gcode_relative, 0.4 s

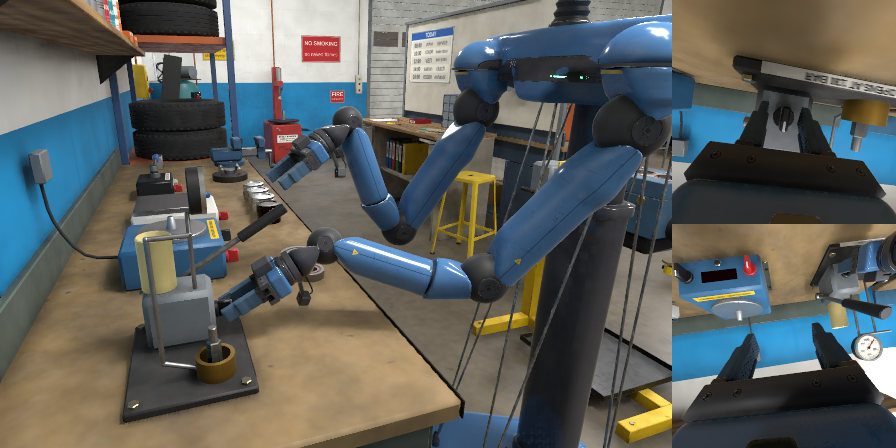R 595 -246 251, 82 11 -56, -14 99 0, 75. L 753 -16 59, 89 0 -45, 0 100 0, 42. Camera 810 776 485, -31 -89 -32, -94 33 0

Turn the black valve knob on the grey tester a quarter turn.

T1 G91 G1 X0.3 Y0.4 Z0.0
T2 G91 G1 X0.1 Y-0.1 Z-0.3 A0.0 B0.0 C0.0 S0.2
